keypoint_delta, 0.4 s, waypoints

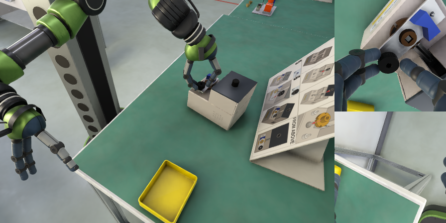R -274 427 211, 31 80 -51, -91 41 9, 126, tips 0 -75 146, 12 74 147, -12 74 147. L 111 407 494, 14 98 -12, 99 -15 -6, 24, tips 0 21 145, 12 -20 146, -12 -20 147. Base. Camera 522, 0 74 67, 100 0 0

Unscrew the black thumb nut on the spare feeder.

R500500501500499499500500499 L500501502478504510519495487t500496500i500505500m500503500 B500500500
